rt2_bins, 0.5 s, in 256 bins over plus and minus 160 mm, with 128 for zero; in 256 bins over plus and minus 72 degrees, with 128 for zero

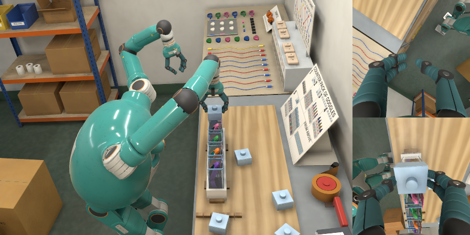R 409 165 209, 1 -1 -100, 100 1 1, 57, tips 0 -37 145, 12 37 147, -12 37 146. L 227 422 269, 18 0 -98, -85 -50 -16, 16, tips 0 17 145, 12 -16 146, -12 -16 147. Base. Camera 464 -1205 1220, -13 79 -60, 99 9 -11

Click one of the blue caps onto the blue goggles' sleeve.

0 129 128 124 128 128 128 170 128 128 128 128 128 128 128 128 128 128 128 128 128 128 128 223 128 128 128 128 128 128 128 128 128 128 128 128
